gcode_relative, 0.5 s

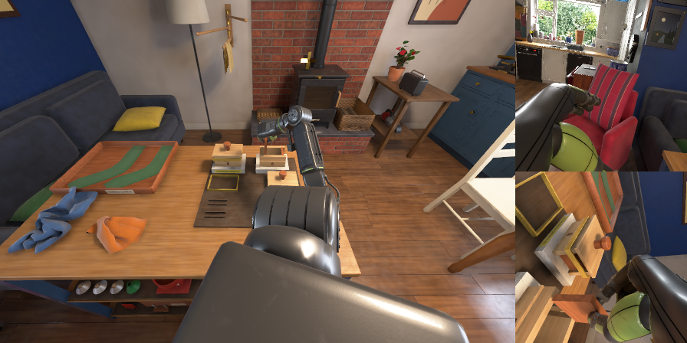R 233 -740 185, 19 -53 -83, 96 27 5, 0, tips 15 35 124, 16 55 125, 7 45 62, -10 43 56, -22 41 51. L 489 220 338, 71 -42 -56, -67 -64 -38, 96, tips 15 12 123, 21 -106 124, 4 -106 125, -13 -107 122, -28 -104 102. Base. Head -71 43. Camera 47 -81 643, 23 -69 -69, -95 -32 0

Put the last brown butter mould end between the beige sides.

T1 G91 G1 X15.2 Y-13.8 Z-8.9 A-0.4 B-0.3 C0.0 S0.0
